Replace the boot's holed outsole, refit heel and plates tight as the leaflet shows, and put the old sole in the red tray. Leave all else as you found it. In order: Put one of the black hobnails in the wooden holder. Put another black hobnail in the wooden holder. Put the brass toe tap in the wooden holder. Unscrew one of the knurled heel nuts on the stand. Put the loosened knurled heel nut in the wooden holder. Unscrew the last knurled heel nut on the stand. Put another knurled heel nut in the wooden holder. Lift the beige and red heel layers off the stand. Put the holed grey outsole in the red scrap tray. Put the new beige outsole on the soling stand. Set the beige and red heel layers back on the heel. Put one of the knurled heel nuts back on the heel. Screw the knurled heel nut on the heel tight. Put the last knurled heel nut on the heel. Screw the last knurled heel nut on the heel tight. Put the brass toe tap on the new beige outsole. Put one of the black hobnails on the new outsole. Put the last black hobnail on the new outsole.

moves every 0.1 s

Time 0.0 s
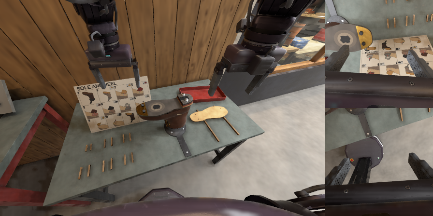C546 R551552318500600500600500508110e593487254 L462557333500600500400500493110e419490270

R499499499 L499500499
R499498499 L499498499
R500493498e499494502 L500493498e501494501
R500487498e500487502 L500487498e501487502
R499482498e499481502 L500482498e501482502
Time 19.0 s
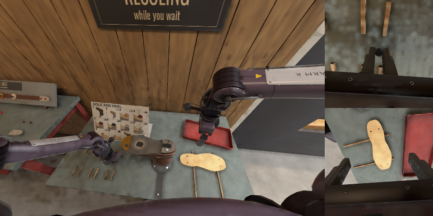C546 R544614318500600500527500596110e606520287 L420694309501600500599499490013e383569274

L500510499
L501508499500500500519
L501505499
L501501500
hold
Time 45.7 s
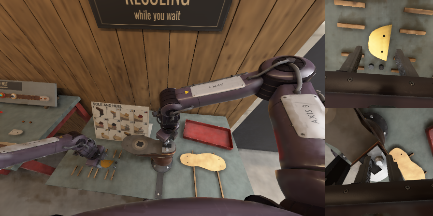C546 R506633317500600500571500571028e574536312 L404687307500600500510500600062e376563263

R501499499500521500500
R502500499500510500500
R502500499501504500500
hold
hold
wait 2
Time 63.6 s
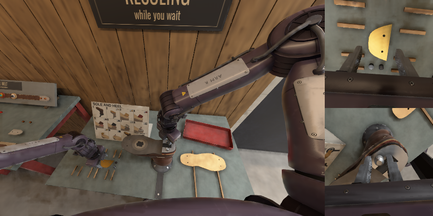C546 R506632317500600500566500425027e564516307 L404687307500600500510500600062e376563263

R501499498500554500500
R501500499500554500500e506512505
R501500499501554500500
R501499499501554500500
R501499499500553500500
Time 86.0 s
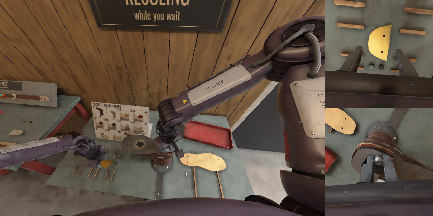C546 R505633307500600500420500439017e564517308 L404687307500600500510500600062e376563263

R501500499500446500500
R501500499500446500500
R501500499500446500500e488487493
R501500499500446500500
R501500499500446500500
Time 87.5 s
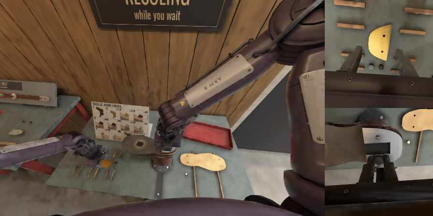C546 R505633307500600500600500494017e555507302 L404687307500600500510500600062e376563263

R501500499500510500500
R501500499500525500500
R501500499500539500500
R502499499500549500500
R501499499500553500500e508511507
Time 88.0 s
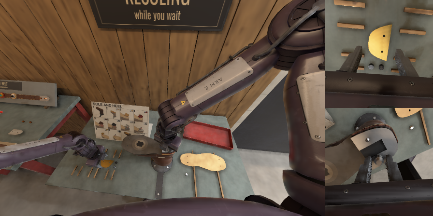C546 R505633307500600500582500443027e559511304 L404687307500600500510500600062e376563263

R501500499500554500500
R501500499500554500500
R501499499501554500500
R501499499501554500500e507513506
R501500499500554500500
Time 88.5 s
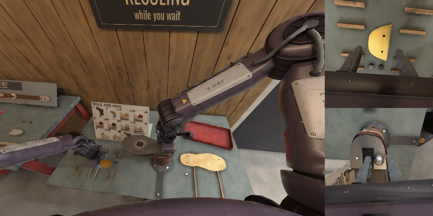C546 R505633307500600500492500400027e564518308 L404687307500600500510500600062e376563263

R501500499500554500500e506512505
R501500499501554500500
R501499499501553500500
R501499499500553501500e505512503
R501500499500554500500
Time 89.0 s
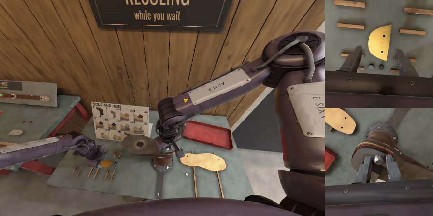C546 R505633307500600500410500456027e568524310 L404687307500600500510500600062e376563263

R501500499500554500500
R501500499501554500500
R502500499501554500500e503509502
R501499499500553500500
R501499498500553500500
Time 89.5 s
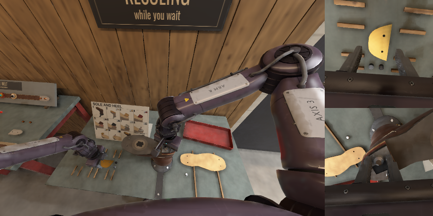C546 R505633307500600500417500555027e571530312 L404687307500600500510500600062e376563263

R501500498500554500500
R501500499500554500500e502510502
R501499499501554500500e500501501
R501499499501554500500e498497500
R501500499500554500500
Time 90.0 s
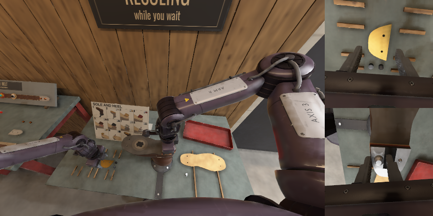C546 R505633307500600501505499600027e572534312 L404687307500600500510500600062e376563263

R501500499500552501500e501502500
R501499499500543501500e498494499
R501499499500532500473
R501500498500520500500
R501500499500510500500
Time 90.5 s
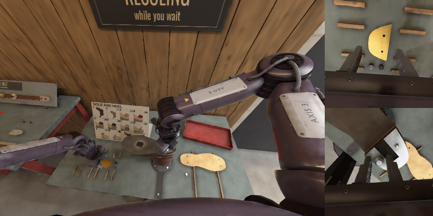C546 R505633307500600500570500571027e572535312 L404687307500600500510500600062e376563263

R502499499500504500500
hold
hold
hold
hold
R501499499500489500500
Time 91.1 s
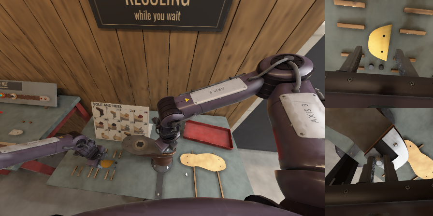C546 R505633307500600500571500570017e572535312 L404687307500600500510500600062e376563263

R501499499500476500500
R501499499500463500500e495489498
R501499499500452500500
R501499499500447500500
R502499499500446500500e495489498
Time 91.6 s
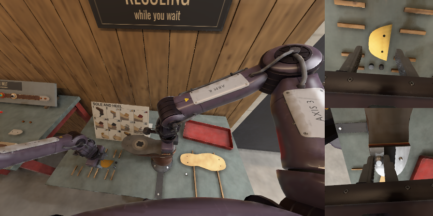C546 R505633307500600500495500600017e570530312 L404687307500600500510500600062e376563263

R502499499500447500500
R502499499500446500500e493488497
R501499499500446500500
R501499499500446499500
R501499499500446499500e491488497
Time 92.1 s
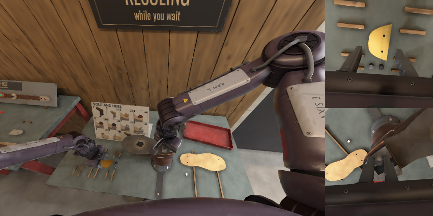C546 R505633307500600500417500556017e567524310 L404687307500600500510500600062e376563263

R501499500500446500500
R501499500500447500500e491486495
R501499500500446500500
R501499500500446500500
R501499500500447500500e490487494
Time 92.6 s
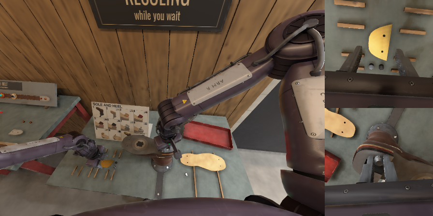C546 R505633307500600500415500448017e563517308 L404687307500600500510500600062e376563263

R501499500500446500500
R501499500500446500500
R500499499500446500500e488488494
R500499499500446500500
R500499499500447500500
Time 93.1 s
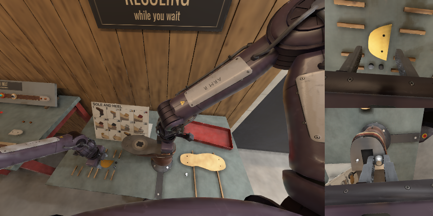C546 R505633307500600500502500400017e557509304 L404687307500600500510500600062e376563263

R500499499500447500500e497497498
R500499499500446500500
R500499499500446500500e500501501
R500499499499446500500e501502502
R501499499499448500500e502503502
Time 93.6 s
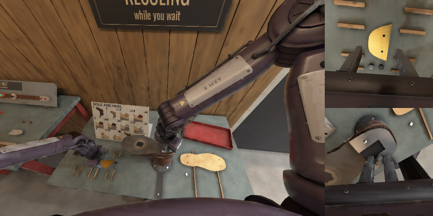C546 R505633307500600500581500442017e556508303 L404687307500600500510500600062e376563263

R501499499500458500500
R501499499500470500500
R501499498500480500500
R501499498500488500515
R501499498500493500511
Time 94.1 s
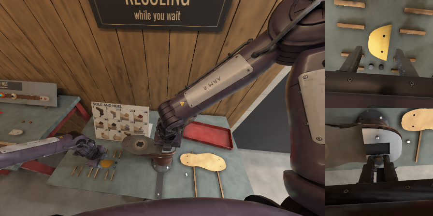C546 R505633307500600500600500492017e555507302 L404687307500600500510500600062e376563263

hold
R501499499500510500500
R501500499500525500500
R501500499500539500500
R502500500500549500500
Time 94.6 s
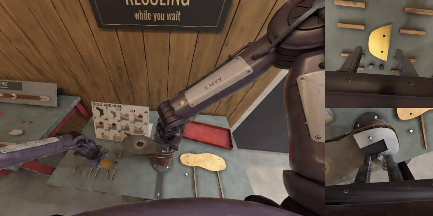C546 R505633307500600500587500451028e558509304 L404687307500600500510500600062e376563263

R502500500500553500500
R501499499501554500500e508513507
R501499498501554500500
R501500498500553500500
R501500499500554500500e507512505
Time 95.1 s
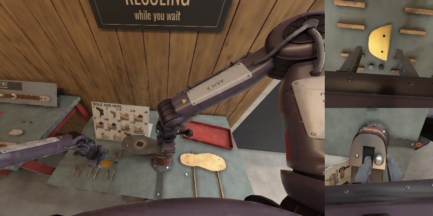C546 R505633307500600500513500401028e563517308 L404687307500600500510500600062e376563263

R501500499501554500500
R501499499501553500500
R501499499501553501500
R501500499500554500500e506512505
R501500499500554500500
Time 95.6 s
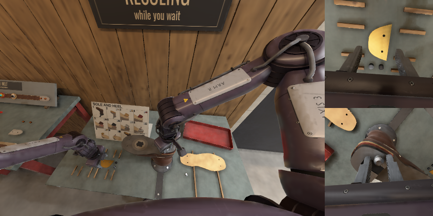C546 R505633307500600500415500447028e567524310 L404687307500600500510500600062e376563263

R501499499501554500500
R502500499500554500500e505512503
R501500499500553500500
R501499499501553500500
R501499499501554500500e503510502
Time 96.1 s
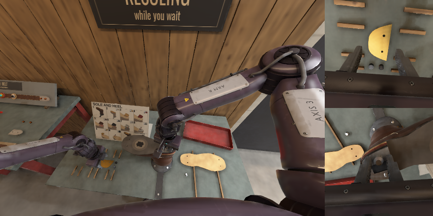C546 R505633307500600500411500546028e571530312 L404687307500600500510500600062e376563263

R501500498500554500500
R501500499500554500500
R501499499500554500500e503510502
R501499499500554500500e499498500
R501500499501554500500e498497500
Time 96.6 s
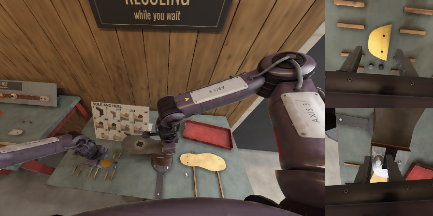C546 R505632307500600500495500600028e572534312 L404687307500600500510500600062e376563263

R501500498501553500500
R501499498500552501500e501500500
R501499499500544501500e498494499
R501500499500532500473
R501500499500520500500
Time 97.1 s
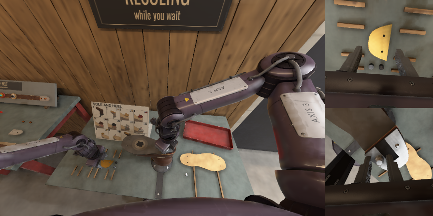C546 R505633307500600500568500573028e572534312 L404687307500600500510500600062e376563263

R501499499500510500500
R501499499500504500500
hold
hold
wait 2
R501499499500489500500
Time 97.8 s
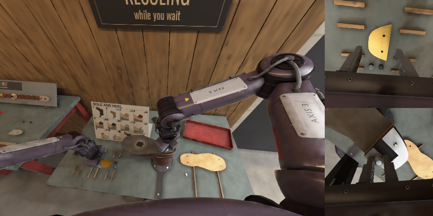C546 R505633307500600500571499570017e572535312 L404687307500600500510500600062e376563263

R501499499500476500500e497493499
R501499499500462500500
R501499499500452500500
R501499499500448500500e496489498
R501499499499446500500
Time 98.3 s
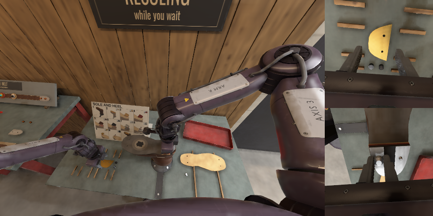C546 R505633307500600501496499600017e570530312 L404687307500600500510500600062e376563263

R501499499499446500500e494488497
R501500499500446500500
R501499499500446500500
R501499499500446500500e493487497
R501499500500446500500
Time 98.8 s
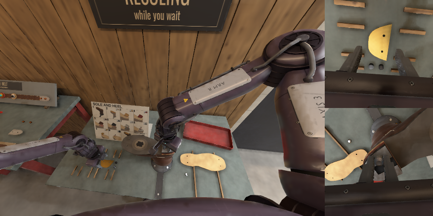C546 R505633307500600500412500547017e567523310 L404687307500600500510500600062e376563263

R501499500500447500500
R501500500500446500500e491487495
R501500500500446500500
R501500500501446500500
R501500500500447500500e490488495
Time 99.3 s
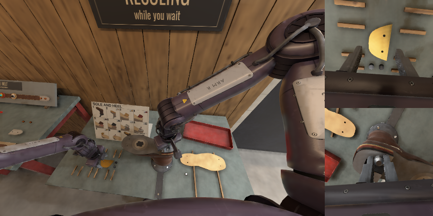C546 R505632307500600500410500457017e563516308 L404687307500600500510500600062e376563263

R501500500500447500500
R500500500500446500500
R500500500500446500500e489488494
R500500499500446501500
R500500499500446501500
